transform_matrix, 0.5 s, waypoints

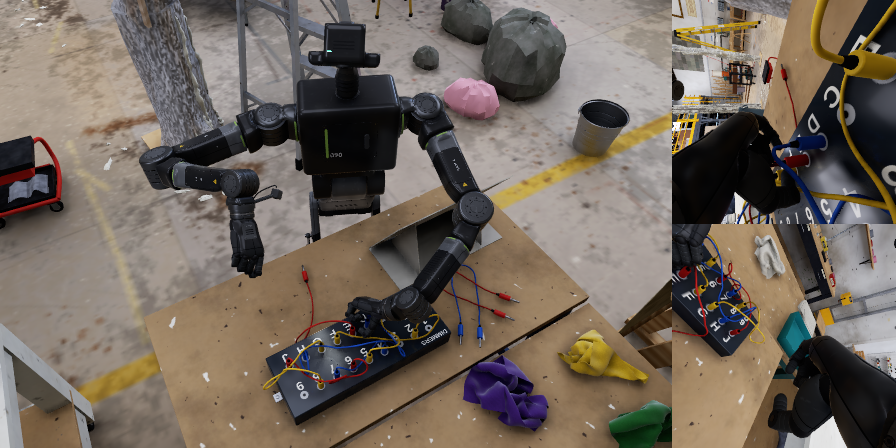R 431 -302 323, 18 -38 -91, 89 45 0, 17, tips 17 25 107, 17 70 108, 6 43 75, -10 40 67, -22 39 60. L 498 -29 95, 31 -55 -78, 87 49 0, 15, tips 17 -25 106, 17 -69 108, 7 -42 73, -10 -41 63, -21 -39 59. Base. Camera 1167 -92 1365, -64 2 -77, 7 100 -3
right matrix: -0.407 0.894 0.184 0.431 0.811 0.447 -0.377 -0.302 -0.420 -0.004 -0.908 0.323; gripper: 0.017; thumb: 0.017 0.025 0.107; index: 0.017 0.070 0.108; middle: 0.006 0.043 0.075; ring: -0.010 0.040 0.067; little: -0.022 0.039 0.060
left matrix: -0.383 0.870 0.310 0.498 0.676 0.493 -0.548 -0.029 -0.630 -0.001 -0.777 0.095; gripper: 0.015; thumb: 0.017 -0.025 0.106; index: 0.017 -0.069 0.108; middle: 0.007 -0.042 0.073; ring: -0.010 -0.041 0.063; little: -0.021 -0.039 0.059
base: 0.000 0.000 0.000

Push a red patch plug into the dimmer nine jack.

right matrix: -0.792 0.540 0.284 0.398 0.510 0.842 -0.178 -0.269 -0.335 0.004 -0.942 0.260; gripper: 0.018; ring: -0.010 0.040 0.066; little: -0.021 0.039 0.059
left matrix: -0.690 0.569 0.447 0.473 0.451 0.821 -0.350 0.056 -0.566 -0.039 -0.823 0.215; gripper: 0.017; thumb: 0.017 -0.024 0.106; index: 0.016 -0.070 0.107; middle: 0.007 -0.044 0.075; ring: -0.010 -0.041 0.066; little: -0.021 -0.039 0.060
